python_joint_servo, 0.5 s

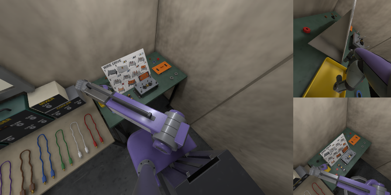R joints -33 83 169 -32 -102 119, 609 237 79, -1 0 -100, 3 -100 0, 25, tips 16 17 107, 16 79 105, 7 36 87, -8 31 78, -18 32 70. Torso joints 713. Base. Camera 15 142 826, 45 -23 -86, -46 -89 0
arm.servo_j([-0.569, 1.443, 0.169, -0.553, -1.785, 2.083])
arm.gripper.move(0.025)
arm.move_thumb(0.016, 0.017, 0.107)
arm.move_index(0.016, 0.079, 0.105)
arm.move_middle(0.007, 0.036, 0.087)
arm.move_ring(-0.008, 0.031, 0.078)
arm.move_little(-0.018, 0.032, 0.070)
torso.move(0.713)
base.move(0.000, 0.000, 0.000)

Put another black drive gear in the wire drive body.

arm.servo_j([-0.501, 1.414, 0.228, -0.639, -1.259, 1.411])
arm.gripper.move(0.026)
arm.move_thumb(0.015, 0.016, 0.106)
arm.move_middle(0.007, 0.036, 0.086)
arm.move_ring(-0.009, 0.031, 0.078)
arm.move_little(-0.017, 0.032, 0.070)
